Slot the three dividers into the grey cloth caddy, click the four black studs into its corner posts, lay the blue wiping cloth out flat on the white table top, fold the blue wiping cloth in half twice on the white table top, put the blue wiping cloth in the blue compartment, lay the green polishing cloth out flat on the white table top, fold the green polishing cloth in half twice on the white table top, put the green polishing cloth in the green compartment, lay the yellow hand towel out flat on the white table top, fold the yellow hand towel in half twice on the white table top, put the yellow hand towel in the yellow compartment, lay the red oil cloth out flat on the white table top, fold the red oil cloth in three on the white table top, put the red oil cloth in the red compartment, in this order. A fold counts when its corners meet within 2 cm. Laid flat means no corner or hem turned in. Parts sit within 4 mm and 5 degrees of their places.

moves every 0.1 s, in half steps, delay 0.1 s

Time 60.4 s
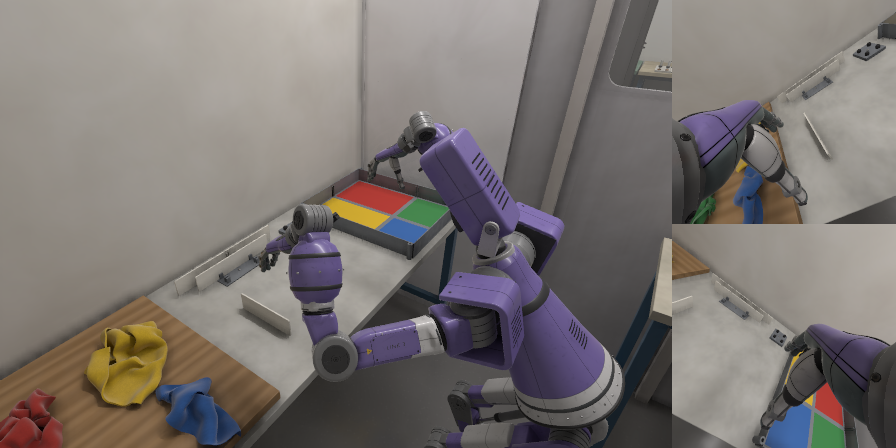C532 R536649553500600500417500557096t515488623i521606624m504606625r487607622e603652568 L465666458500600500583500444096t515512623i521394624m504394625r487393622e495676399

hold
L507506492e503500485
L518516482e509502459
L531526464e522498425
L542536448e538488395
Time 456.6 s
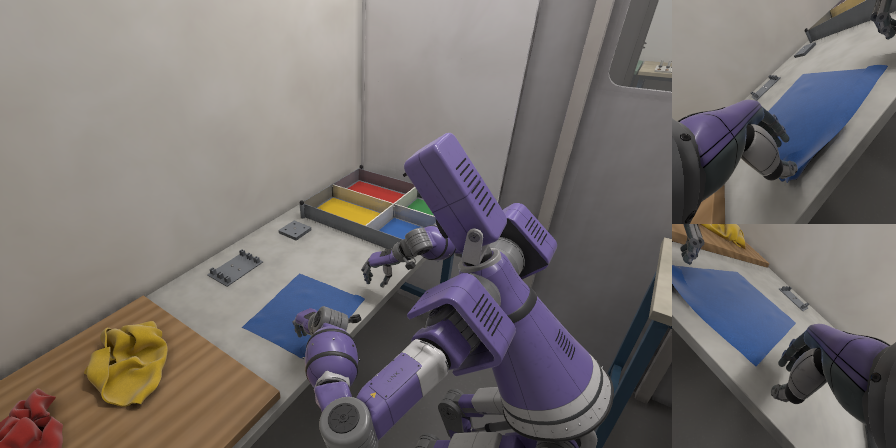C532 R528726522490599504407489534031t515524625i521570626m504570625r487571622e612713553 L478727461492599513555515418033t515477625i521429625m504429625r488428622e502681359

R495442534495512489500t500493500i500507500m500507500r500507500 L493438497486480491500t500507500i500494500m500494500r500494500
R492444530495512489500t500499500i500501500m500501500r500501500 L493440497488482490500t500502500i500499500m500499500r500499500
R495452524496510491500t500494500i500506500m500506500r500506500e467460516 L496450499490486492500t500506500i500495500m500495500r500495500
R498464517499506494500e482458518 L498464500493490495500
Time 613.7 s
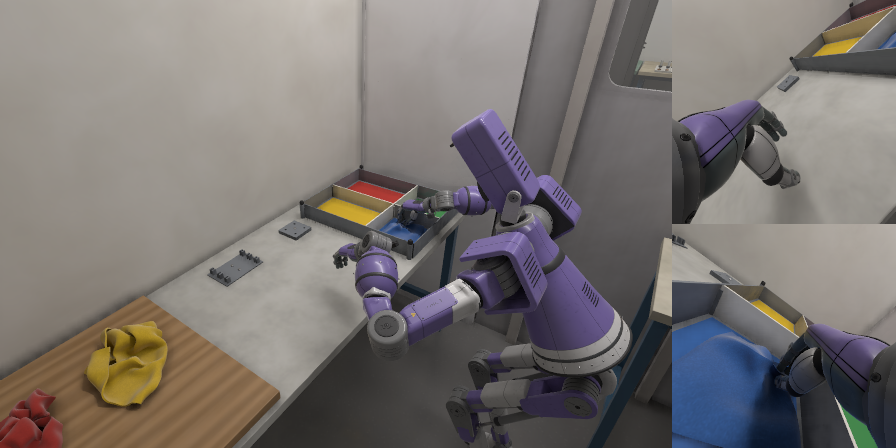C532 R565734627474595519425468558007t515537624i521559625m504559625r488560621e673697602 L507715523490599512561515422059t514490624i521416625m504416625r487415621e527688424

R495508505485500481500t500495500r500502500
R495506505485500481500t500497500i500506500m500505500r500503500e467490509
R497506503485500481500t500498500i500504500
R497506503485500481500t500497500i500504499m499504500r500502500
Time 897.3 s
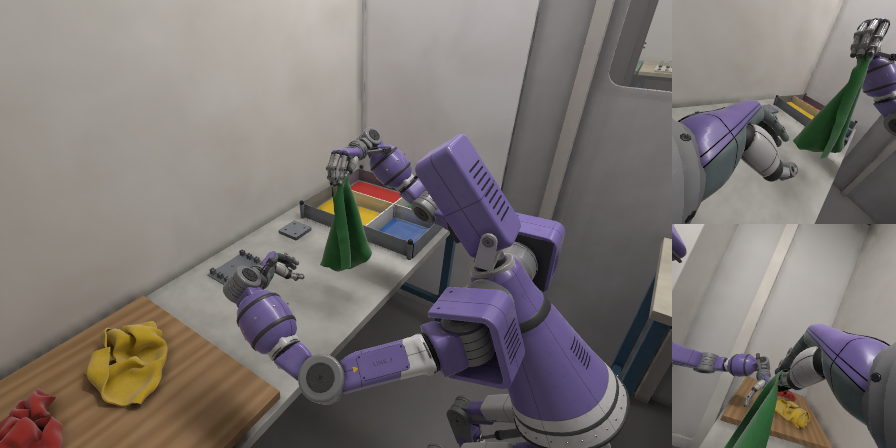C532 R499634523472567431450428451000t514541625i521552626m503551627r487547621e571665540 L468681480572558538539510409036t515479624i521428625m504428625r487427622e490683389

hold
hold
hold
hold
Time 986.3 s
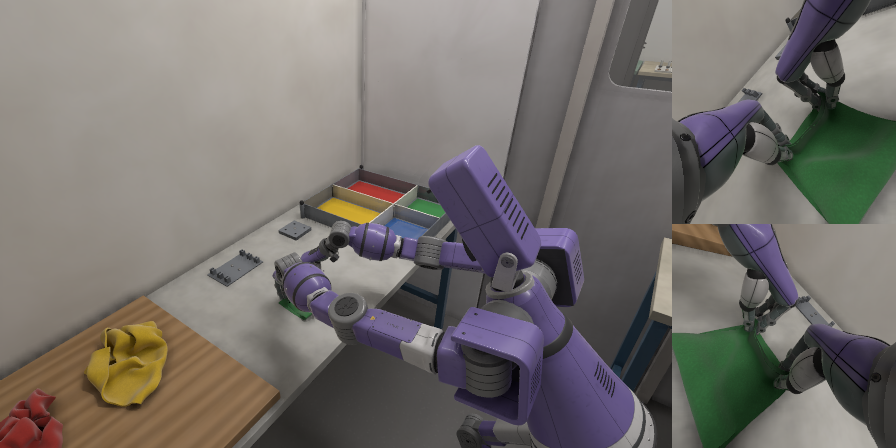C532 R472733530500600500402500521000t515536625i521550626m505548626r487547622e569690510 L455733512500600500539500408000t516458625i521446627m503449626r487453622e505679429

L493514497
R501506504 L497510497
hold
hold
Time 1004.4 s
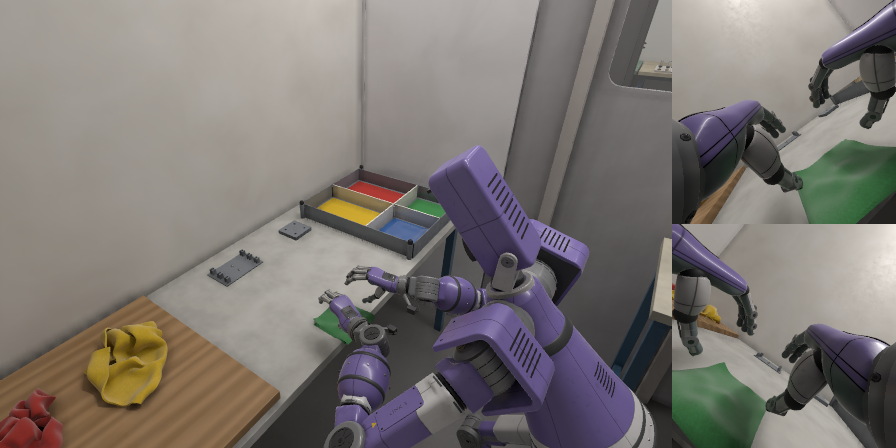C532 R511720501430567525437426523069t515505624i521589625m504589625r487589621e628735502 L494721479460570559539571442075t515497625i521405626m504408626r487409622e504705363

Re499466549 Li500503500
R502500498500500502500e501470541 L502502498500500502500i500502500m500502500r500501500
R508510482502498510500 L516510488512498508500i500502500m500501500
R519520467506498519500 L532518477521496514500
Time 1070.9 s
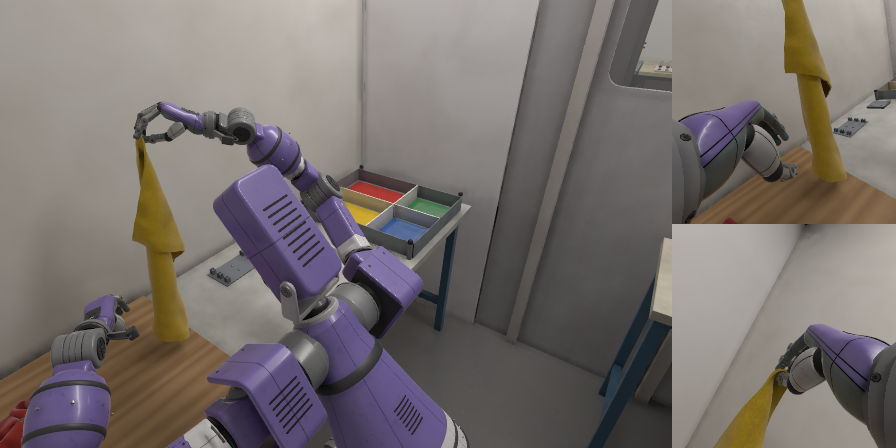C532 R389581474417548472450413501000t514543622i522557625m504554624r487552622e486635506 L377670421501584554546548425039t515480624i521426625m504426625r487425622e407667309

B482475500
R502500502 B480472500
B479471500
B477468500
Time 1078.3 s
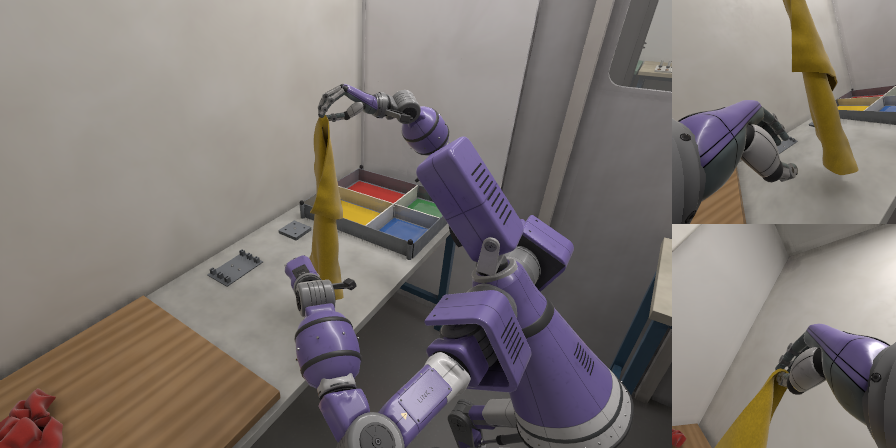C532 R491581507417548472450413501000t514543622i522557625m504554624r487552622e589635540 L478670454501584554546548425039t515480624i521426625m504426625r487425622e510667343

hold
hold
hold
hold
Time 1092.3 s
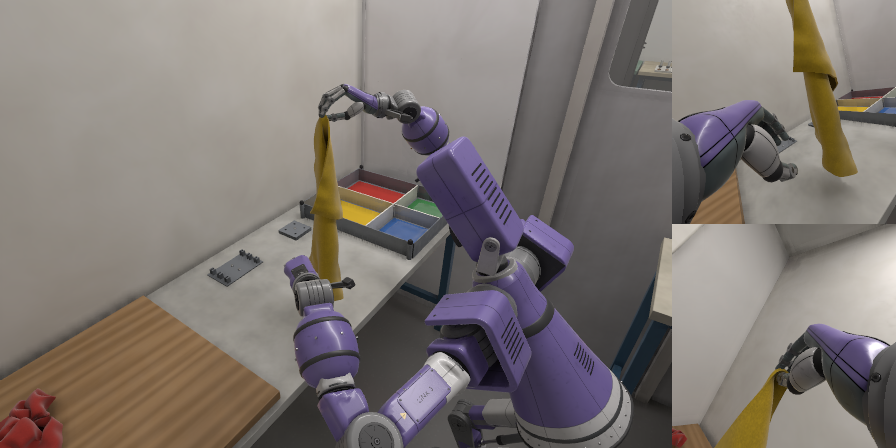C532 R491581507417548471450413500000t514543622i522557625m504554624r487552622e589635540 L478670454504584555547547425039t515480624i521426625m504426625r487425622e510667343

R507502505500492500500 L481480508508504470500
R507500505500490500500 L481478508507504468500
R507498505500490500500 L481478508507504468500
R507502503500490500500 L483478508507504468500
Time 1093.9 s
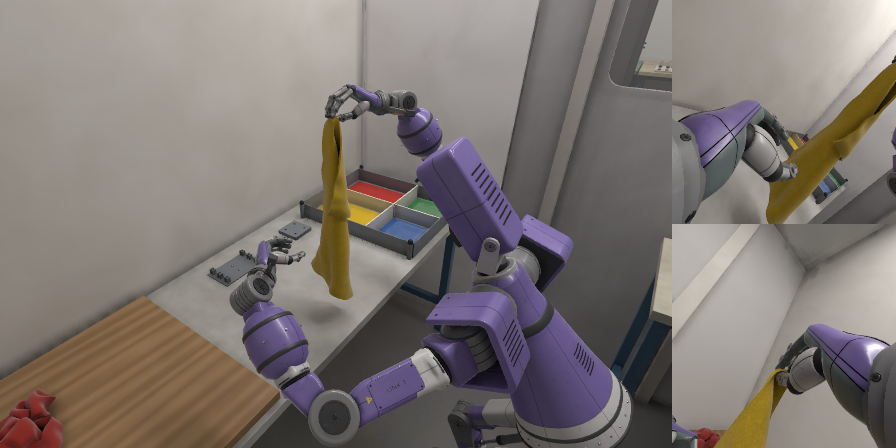C532 R497582509427547450452413487000t514543622i522557625m504554624r487552622e584642540 L469653466569526567567513427039t515480624i521426625m504426625r487425622e495681366

R507502503500490500500 L494490526516500470500
R507502503500490498500 L495490526516502472500
R507500503500490500500 L495490526516502470500
R507500503500492500500 L494490526516500470500
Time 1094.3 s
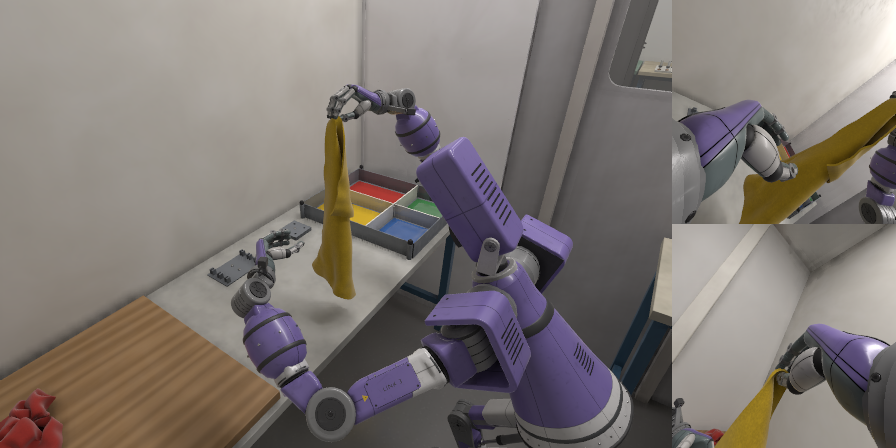C532 R499582509432548445453413483000t514543622i522557625m504554624r487552622e583642539 L468650472573501568568507427039t515480624i521426625m504426625r487425622e494685371

R507502503500492500500 L494492526516500472500
R504502501500492500500 L499492523513500477500
R504500501 L500496516508500482500
R504500499500498500500 L500498508506500490500
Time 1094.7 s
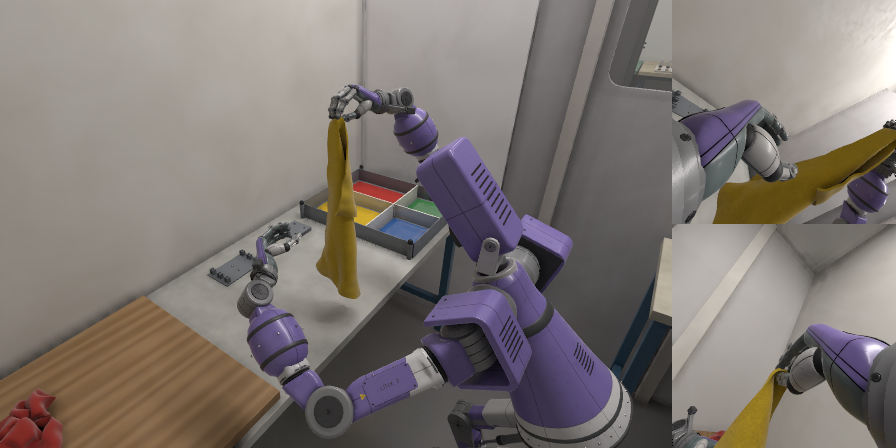C532 R500583510435548441454413480000t514543622i522557625m504554624r487552622e582643539 L467647477571480567569501427039t515480624i521426625m504426625r487425622e494690376

hold
hold
hold
hold
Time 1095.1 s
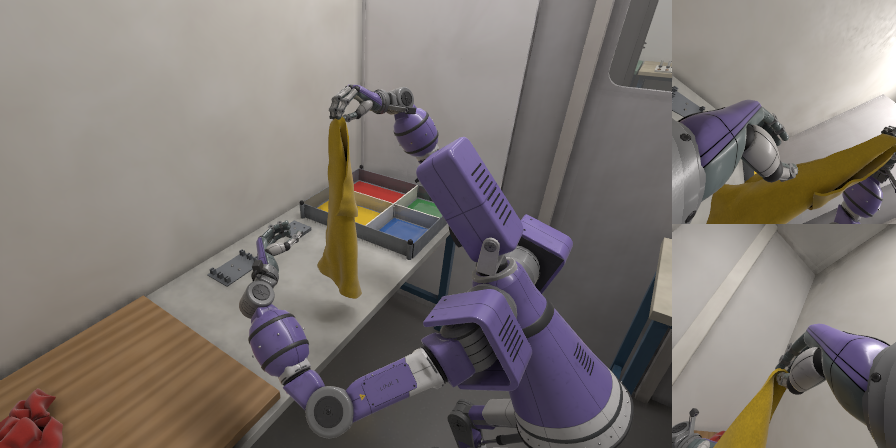C532 R500583510435548441454413480000t514543622i522557625m504554624r487552622e582643539 L467647478571477567569500427039t515480624i521426625m504426625r487425622e494692377

hold
hold
hold
hold
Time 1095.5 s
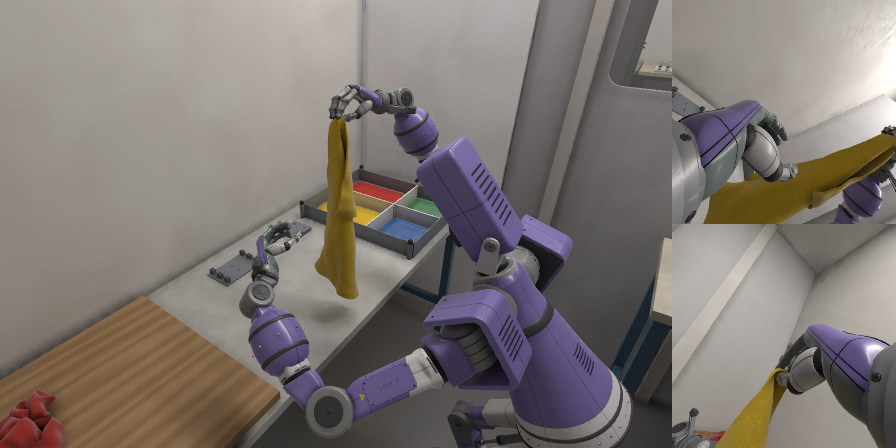C532 R500583510435548441454413480000t514543622i522557625m504554624r487552622e582643539 L467647478571477567569500427039t515480624i521426625m504426625r487425622e494692377

hold
hold
hold
hold
hold
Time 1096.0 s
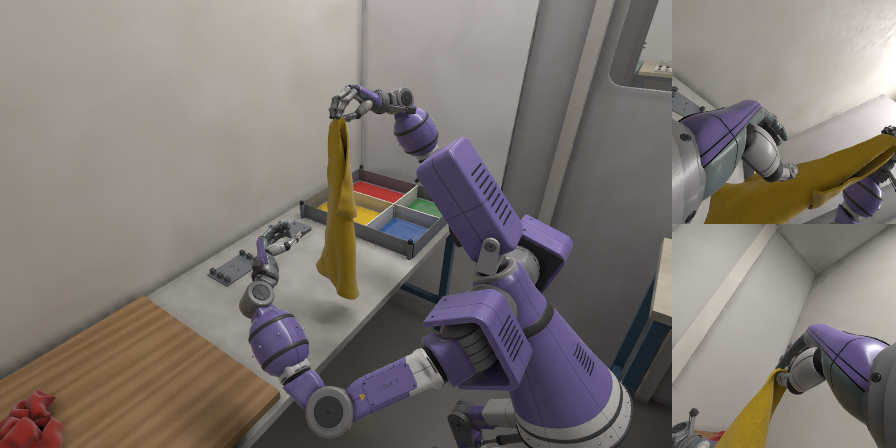C532 R500583510435548441454413480000t514543622i522557625m504554624r487552622e582643539 L467647478571477567569500427039t515480624i521426625m504426625r487425622e494692377

hold
hold
hold
hold
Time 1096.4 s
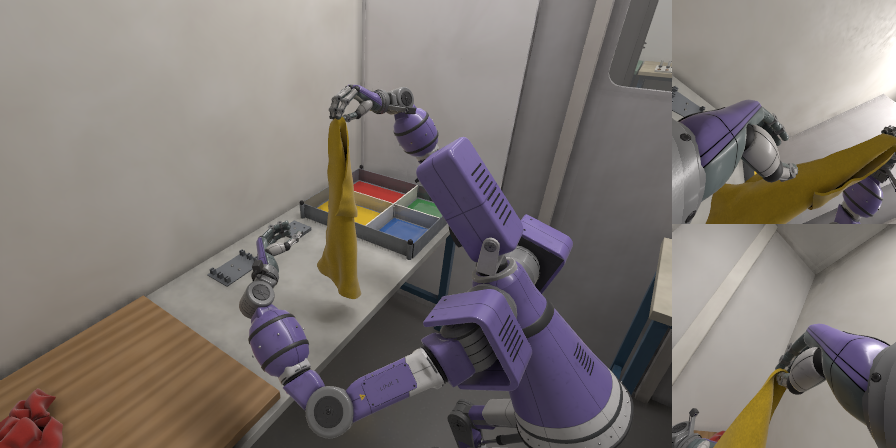C532 R500583510435548441454413480000t514543622i522557625m504554624r487552622e582643539 L467647478571477567569500427039t515480624i521426625m504426625r487425622e494692377

hold
hold
hold
hold
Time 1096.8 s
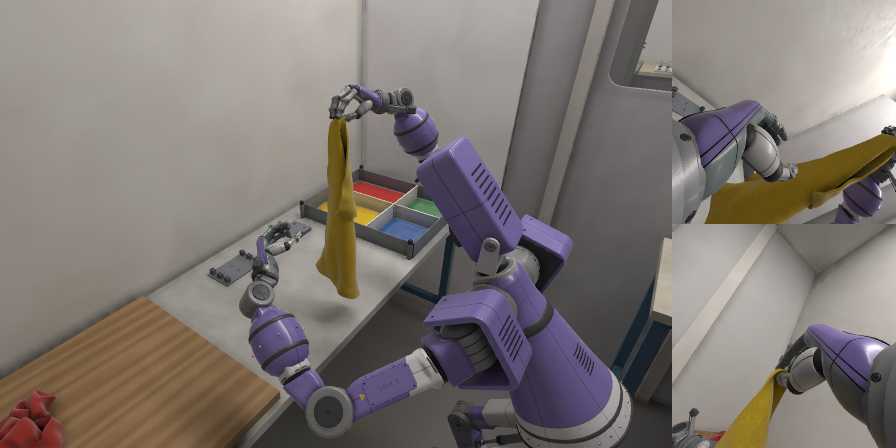C532 R500583510435548441454413480000t514543622i522557625m504554624r487552622e582643539 L467647478571477567569500427039t515480624i521426625m504426625r487425622e494692377

hold
hold
hold
hold
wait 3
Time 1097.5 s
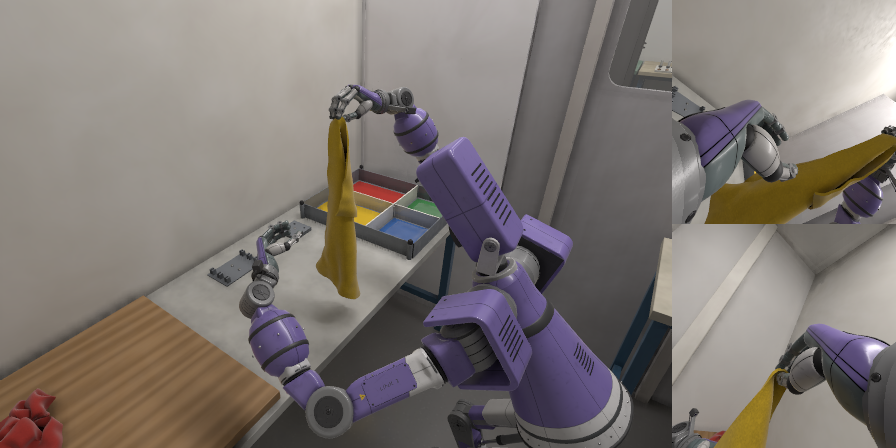C532 R500583510435548441454413480000t514543622i522557625m504554624r487552622e582643539 L467647478571477567569500427039t515480624i521426625m504426625r487425622e494692377

hold
hold
hold
hold
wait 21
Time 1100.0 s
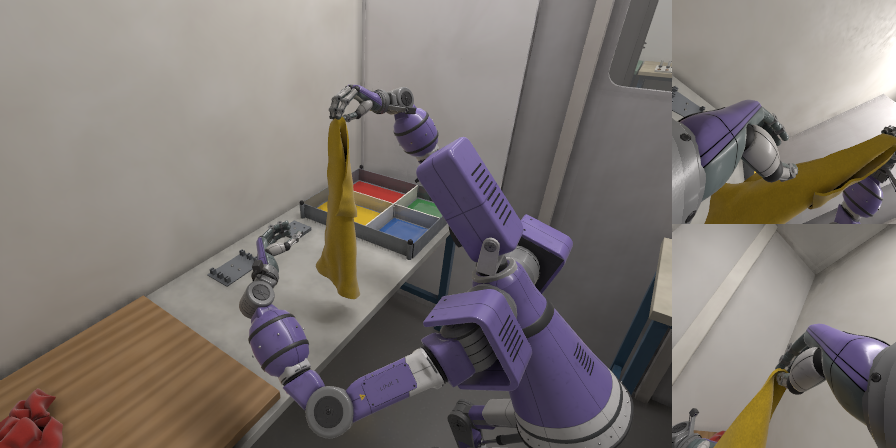C532 R500583510435548441454413480000t514543622i522557625m504554624r487552622e582643539 L467647478571477567569500427039t515480624i521426625m504426625r487425622e494692377

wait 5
L512498506500506500500
L525496511500512500500t500499500i500501500m500501500r500501500
L535496517500518500500t501496500
L543496519500524500500t500499500m500502500r500502500
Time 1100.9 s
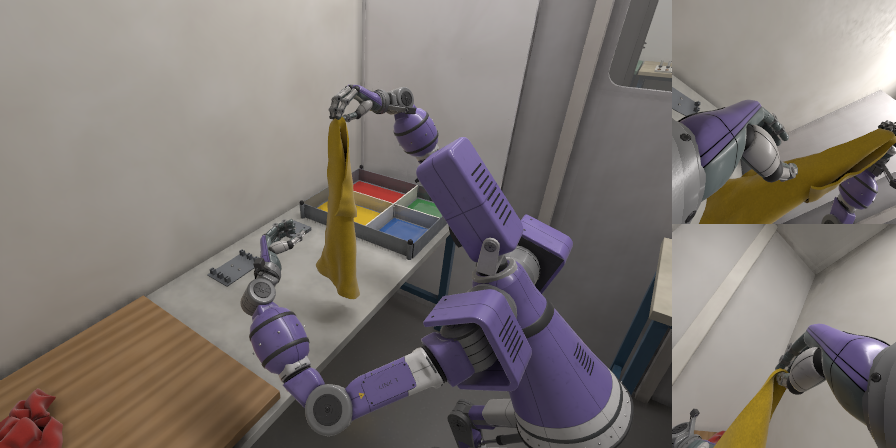C532 R500583510435548441454413480000t514543622i522557625m504554624r487552622e582643539 L471646479575477562564500423038t515480624i521426625m504426625r487426622e493692378

L548494520500526500500t500497500i500501500
L549494518500526500500t500493499i500504500m500503499
L542496513500522500500t500499500i500499500m500501500e499508531
L528498508500514500500t500502500i500500501
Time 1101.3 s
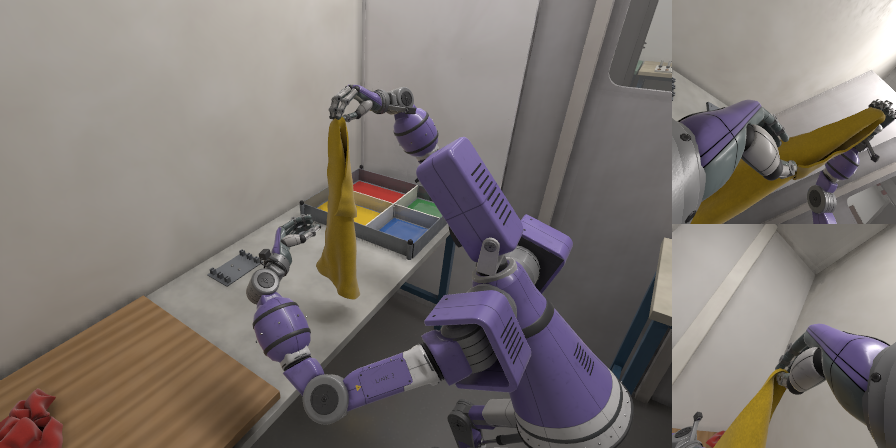C532 R500583510435548441454413480000t514543622i522557625m504554624r487552622e582643539 L481645483585477547548500412030t515474624i521429625m504429625r487427622e492693385

L515500505500508500500i500499500
Li500501500
hold
hold
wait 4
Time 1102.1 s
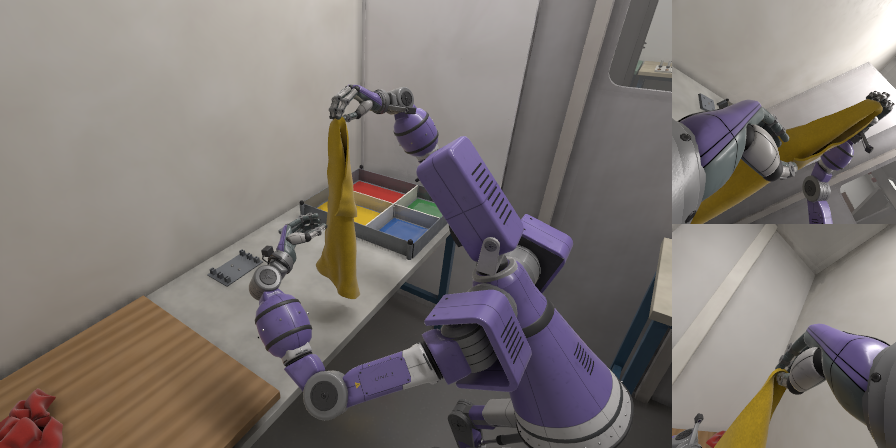C532 R500583510435548441454413480000t514543622i522557625m504554624r487552622e582643539 L484645483588477542544500410034t515478624i521428625m504428625r487427622e492694388

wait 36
L505498503
L512496508
L519496512
L523496513
L526496515
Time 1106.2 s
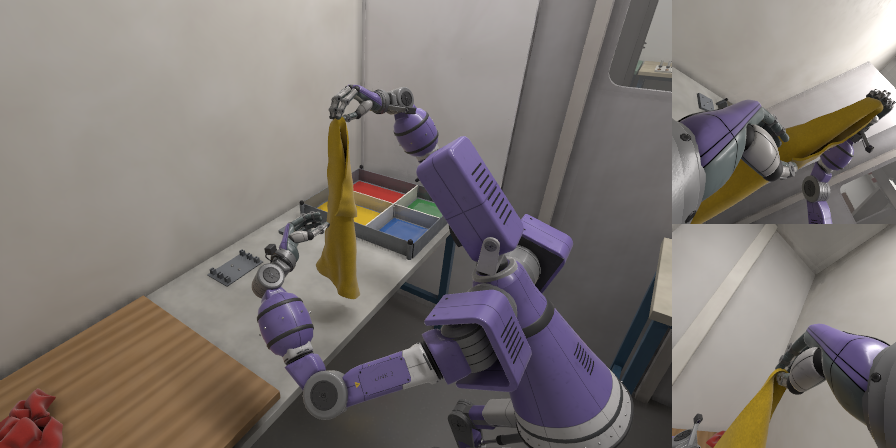C532 R500583510435548441454413480000t514543622i522557625m504554624r487552622e582643539 L487644485588477542544500410034t515478624i521428625m504428625r487427622e492694389

L526494515r500501500
L525494513
L525494511
L521494510
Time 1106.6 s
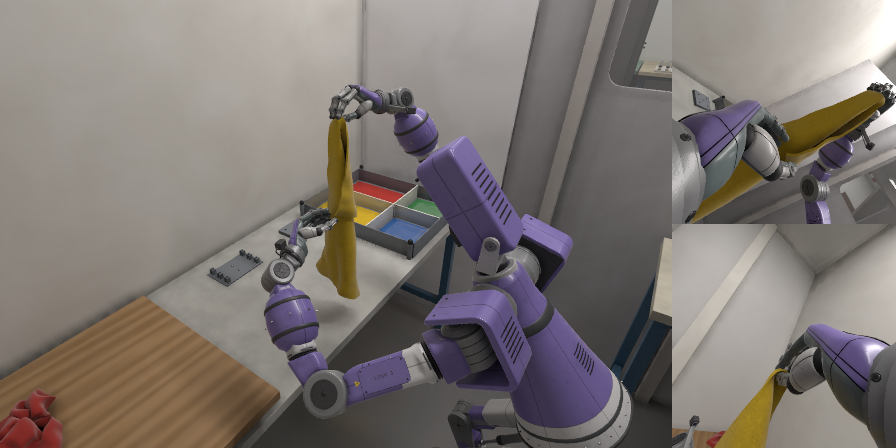C532 R500583510435548441454413480000t514543622i522557625m504554624r487552622e582643539 L492643488588477542544500410034t515478624i521428625m504428625r487428622e492694389

L518496508
L516496509
L518496508
L518494508
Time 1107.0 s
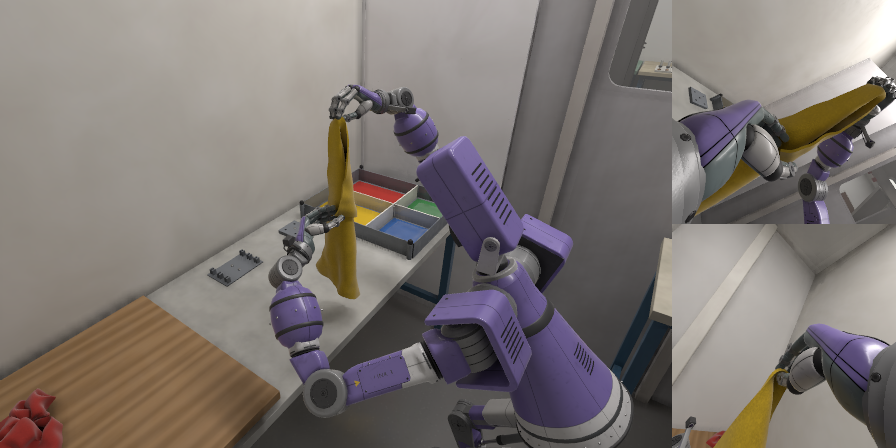C532 R500583510435548441454413480000t514543622i522557625m504554624r487552622e582643539 L497642490588477542544500410034t515478624i521428625m504428625r487428622e492694390

L518494508
L516496507
L512500506
L507500503
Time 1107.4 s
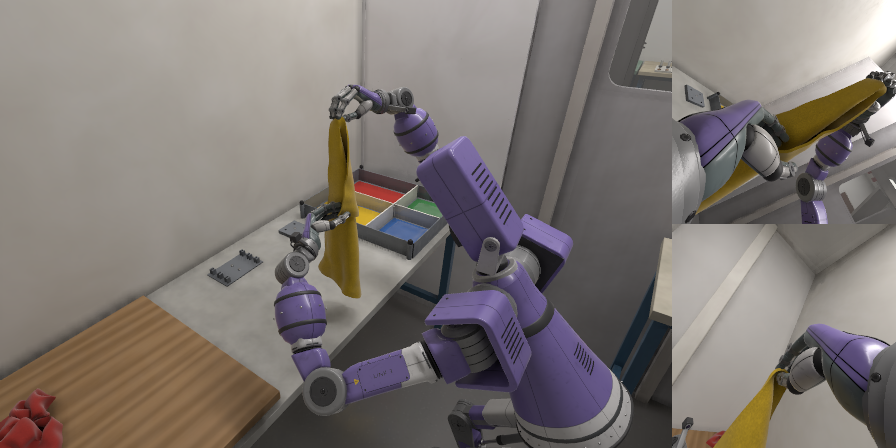C532 R500583510435548441454413480000t514543622i522557625m504554624r487552622e582643539 L500641492588477542544500410034t515478624i521428625m504428625r487428622e492694390

hold
hold
hold
hold
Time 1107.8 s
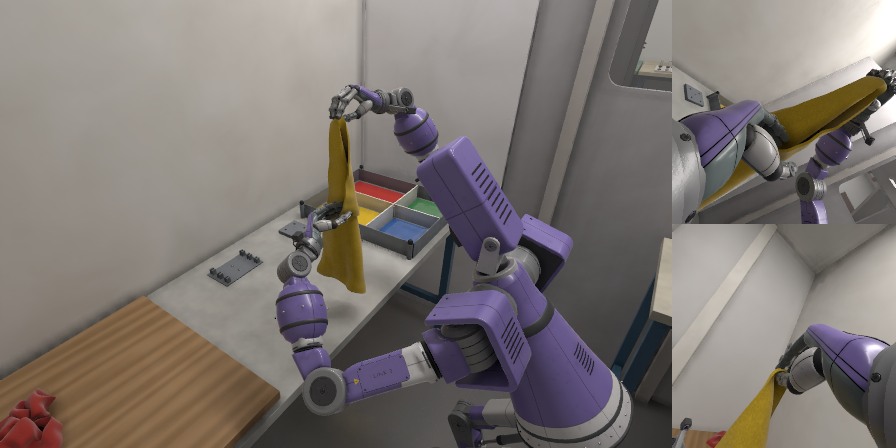C532 R500583510435548441454413480000t514543622i522557625m504554624r487552622e582643539 L501641492588477542544500410034t515478624i521428625m504428625r487428622e492694390

hold
hold
hold
hold
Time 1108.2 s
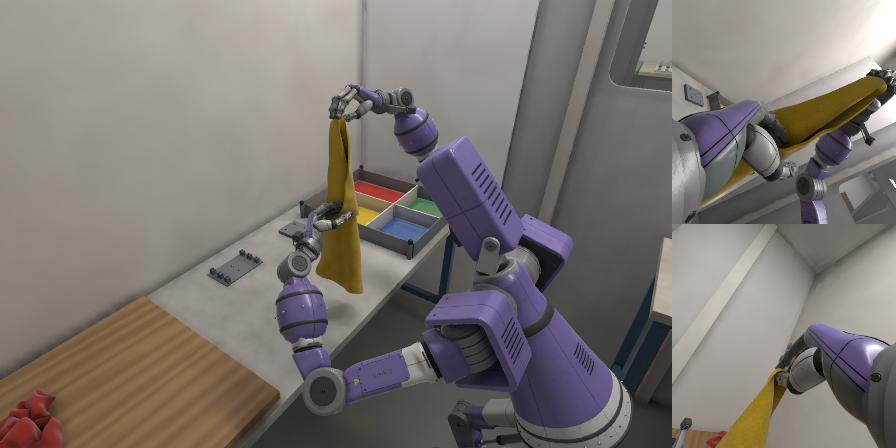C532 R500583510435548441454413480000t514543622i522557625m504554624r487552622e582643539 L501641492588477542544500410034t515478624i521428625m504428625r487428622e492694390

hold
hold
hold
hold
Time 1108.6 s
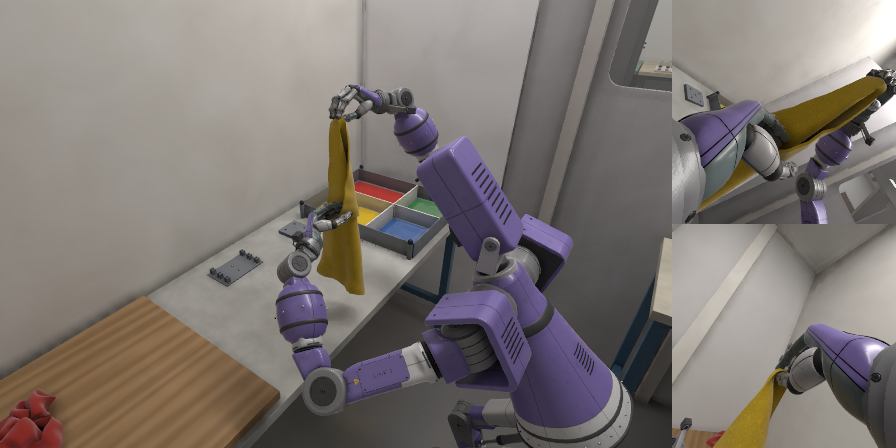C532 R500583510435548441454413480000t514543622i522557625m504554624r487552622e582643539 L501641492588477542544500410034t515478624i521428625m504428625r487428622e492694390

hold
hold
hold
hold
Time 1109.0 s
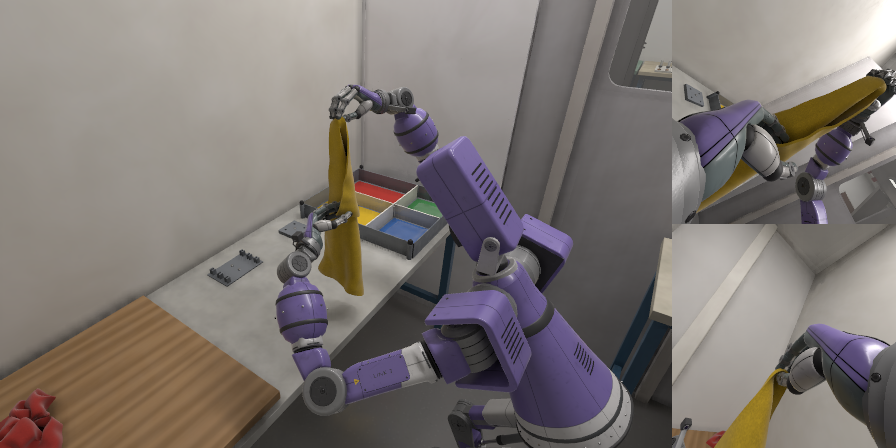C532 R500583510435548441454413480000t514543622i522557625m504554624r487552622e582643539 L501641492588477542544500410034t515478624i521428625m504428625r487428622e492694390

hold
hold
hold
hold
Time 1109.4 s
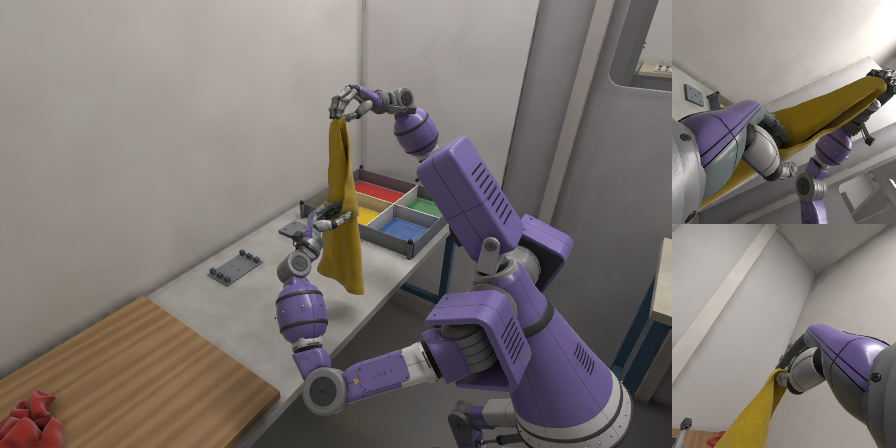C532 R500583510435548441454413480000t514543622i522557625m504554624r487552622e582643539 L501641492588477542544500410034t515478624i521428625m504428625r487428622e492694390

hold
hold
hold
hold
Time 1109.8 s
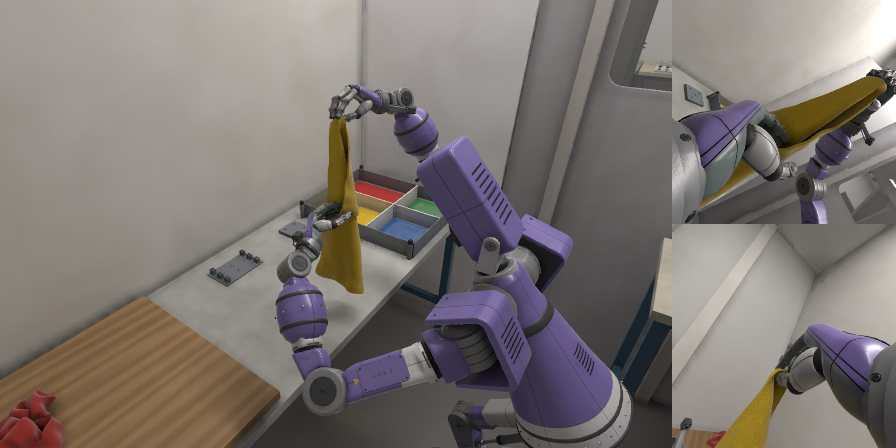C532 R500583510435548441454413480000t514543622i522557625m504554624r487552622e582643539 L501641492588477542544500410034t515478624i521428625m504428625r487428622e492694390

hold
hold
hold
hold
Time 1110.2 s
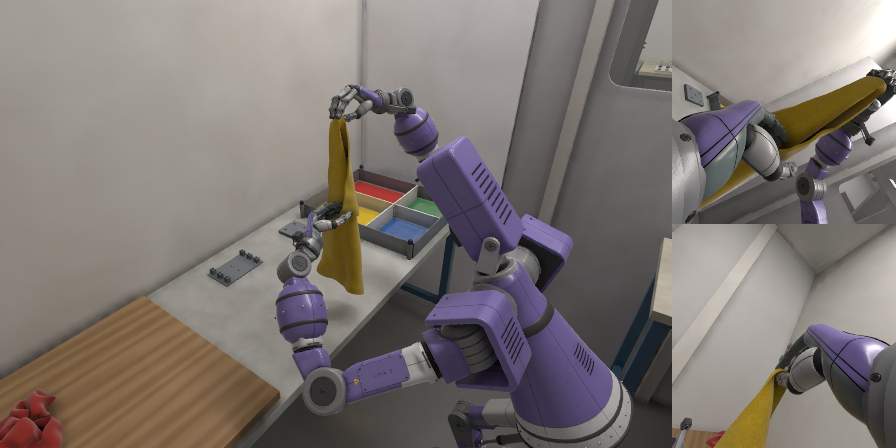C532 R500583510435548441454413480000t514543622i522557625m504554624r487552622e582643539 L501641492588477542544500410034t515478624i521428625m504428625r487428622e492694390

hold
hold
hold
hold
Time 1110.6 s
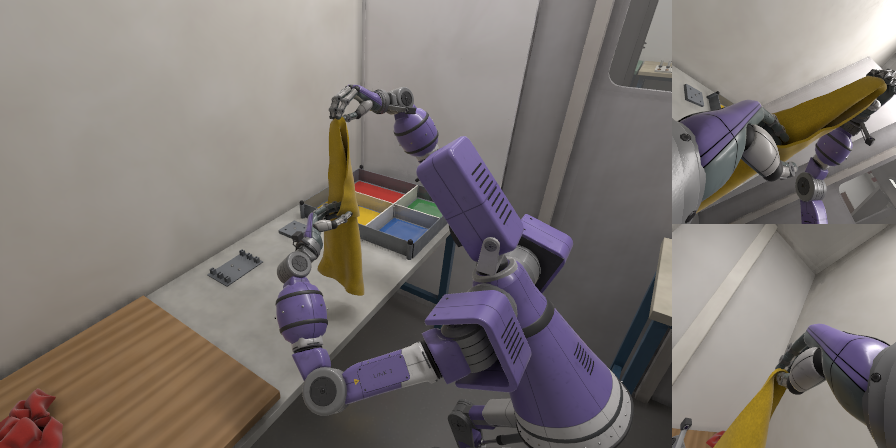C532 R500583510435548441454413480000t514543622i522557625m504554624r487552622e582643539 L501641492588477542544500410034t515478624i521428625m504428625r487428622e492694390

hold
hold
hold
hold
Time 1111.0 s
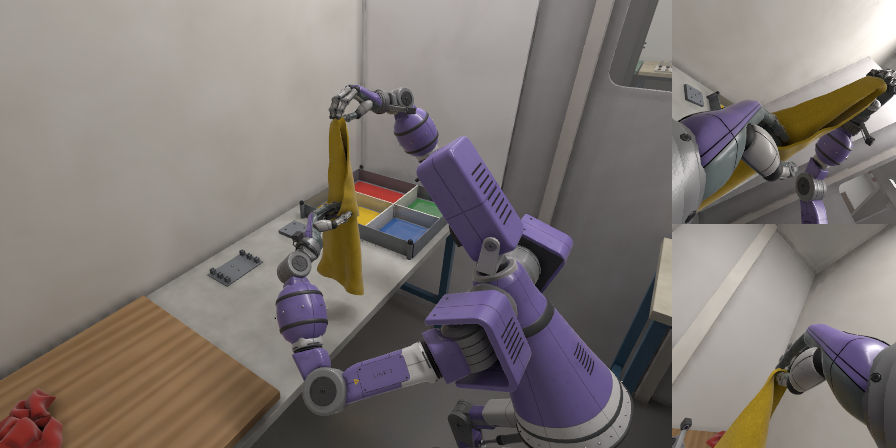C532 R500583510435548441454413480000t514543622i522557625m504554624r487552622e582643539 L501641492588477542544500410034t515478624i521428625m504428625r487428622e492694390

hold
hold
hold
hold
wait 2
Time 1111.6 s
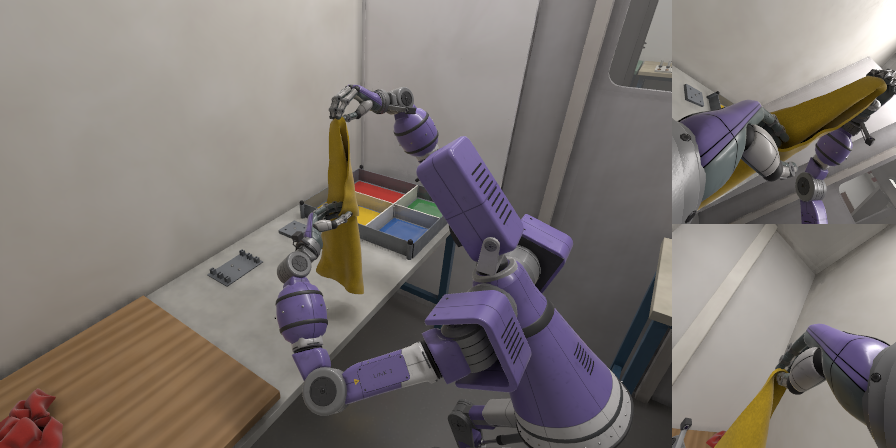C532 R500583510435548441454413480000t514543622i522557625m504554624r487552622e582643539 L501641492588477542544500410034t515478624i521428625m504428625r487428622e492694390

hold
hold
hold
hold
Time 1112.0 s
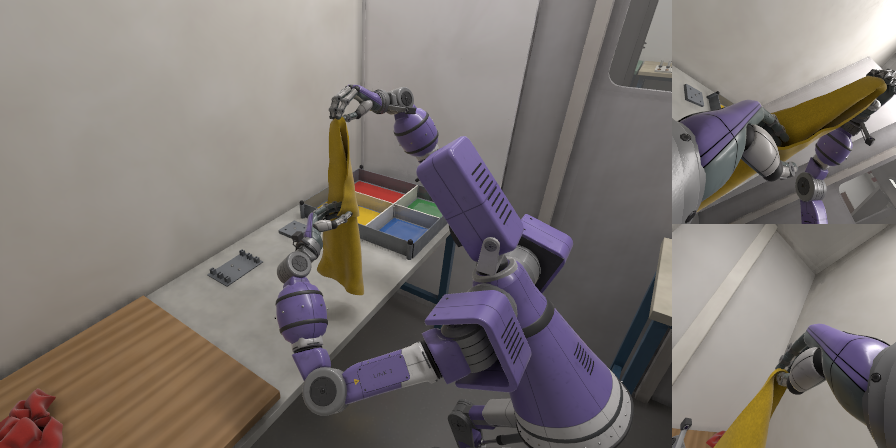C532 R500583510435548441454413480000t514543622i522557625m504554624r487552622e582643539 L501641492588477542544500410034t515478624i521428625m504428625r487428622e492694390

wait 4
Lt500497500i500503500m500504500r500503500
Li500501500m500501500r500505500
Lt501491498i500505499m500503499r500505500
Lt501500500i500501500m500501500r500502500
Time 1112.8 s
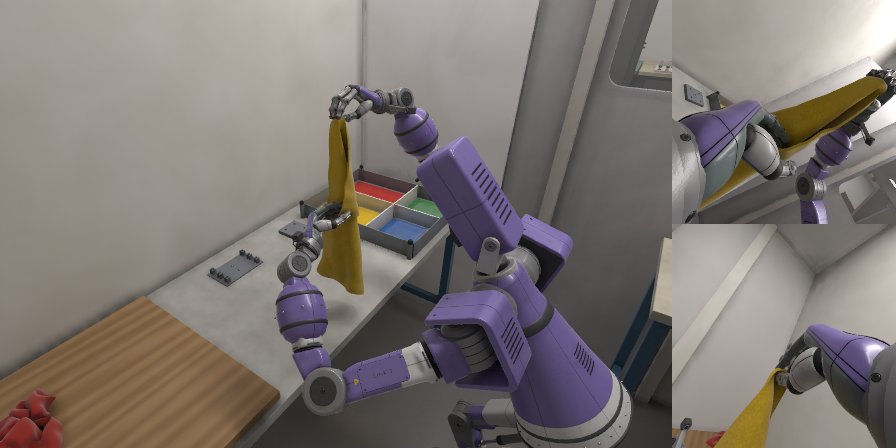C532 R500583510435548441454413480000t514543622i522557625m504554624r487552622e582643539 L501641492588477542544500410030t515475624i521430625m504430625r487432622e492694390

Lt500494499i500504499m500503499r500503500
Lt499502501i500500501m500501500r500498500
Lt500498500i500502500r500503500
Lt500501501i500500501m500501501r500501500
Lt500499500i500501500m500500501r500504500
Lt501491498i500505499m500503499r500503500
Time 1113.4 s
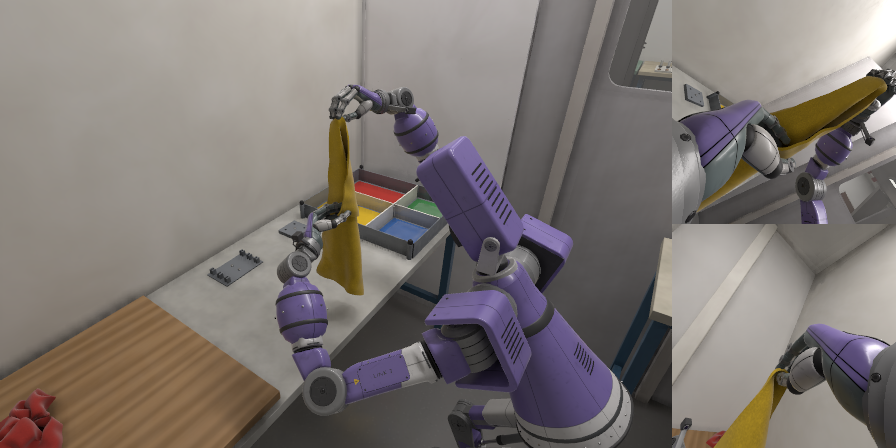C532 R500583510435548441454413480000t514543622i522557625m504554624r487552622e582643539 L501641492588477542544500410024t515472624i521433625m504433625r487435622e492694390

Lt500499500i500502500m500501500r500501500
Lt500493499i500505499m500503499r500502500
Lt499503502i500501501m500502501r500501500
Lt500502501i501500500m500500501r500503500
Lt500496499i500503499m500502499r500503500
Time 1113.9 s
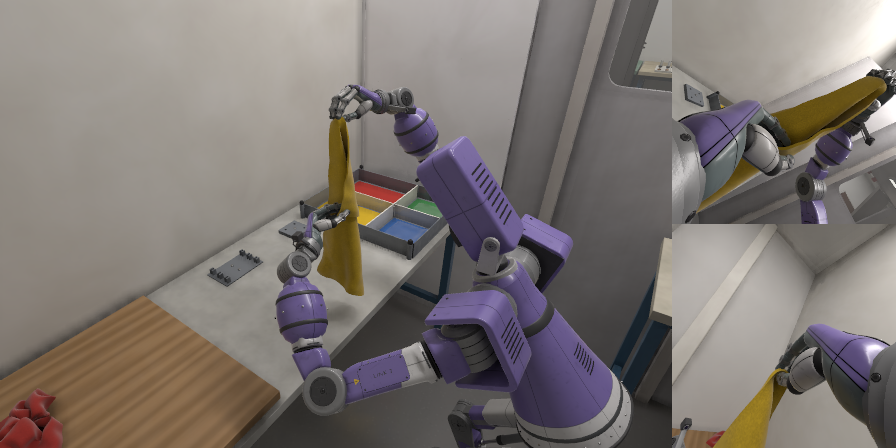C532 R500583510435548441454413480000t514543622i522557625m504554624r487552622e582643539 L501641492588477542544500410016t515467624i521438625m504436625r487438622e492694390

Lt500499500i500502500m500503500r500499500
Lt500496499i500502500m500502499r500502500
Lt501492498i500504499m500503499r500502500
Lt500498500i500503500m500504500
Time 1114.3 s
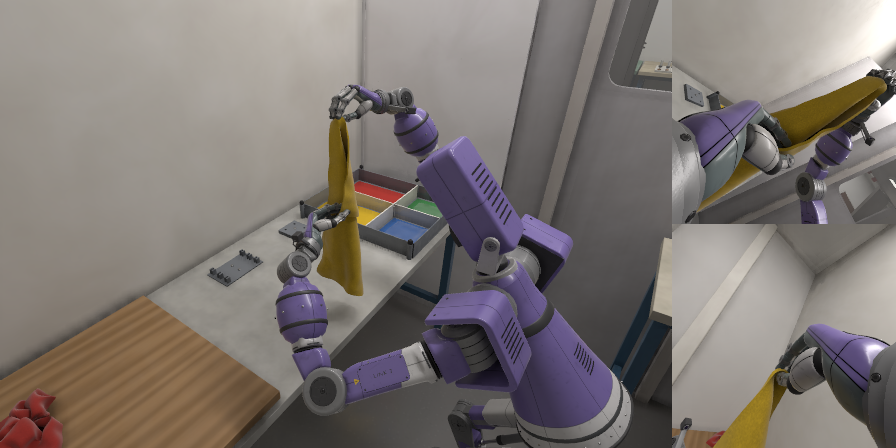C532 R500583510435548441454413480000t514543622i522557625m504554624r487552622e582643539 L501641492588477542544500410011t515465624i521440625m504438625r487440622e492694390

Lt500499500i500501500m500501500r500503500
Lt500493498i500504499m500502500
Lt501484494i499510497m500505498r500503500
Li499509497
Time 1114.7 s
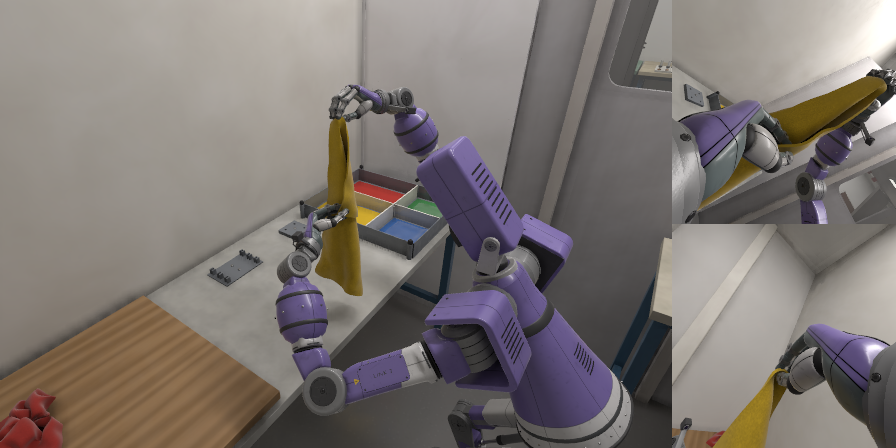C532 R500583510435548441454413480000t514543622i522557625m504554624r487552622e582643539 L501641492588477542544500410003t516460622i521443624m504441624r487444622e492694390

Lr500502500
Lt502487495i500509497m500503499r500502500
hold
Lt502486495
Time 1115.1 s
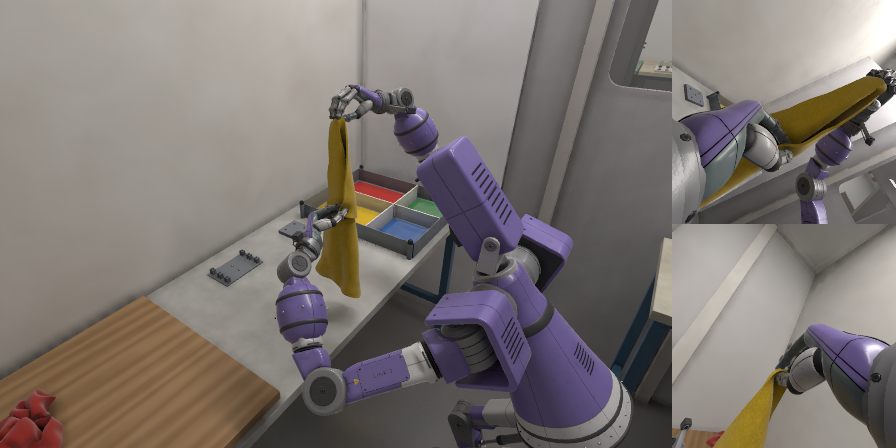C532 R500583510435548441454413480000t514543622i522557625m504554624r487552622e582643539 L501641492588477542544500410000t516459622i521443625m504444624r487446622e492694390

Li499510496
Lm500503499r500501500
Lt501486494i499511496
hold
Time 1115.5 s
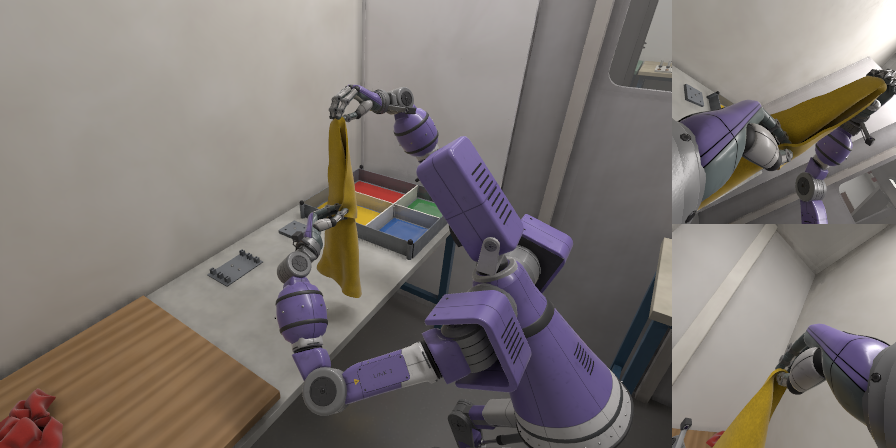C532 R500583510435548441454413480000t514543622i522557625m504554624r487552622e582643539 L501641492588477542544500410000t516458623i521443625m504445624r487447622e492694390

hold
hold
hold
hold
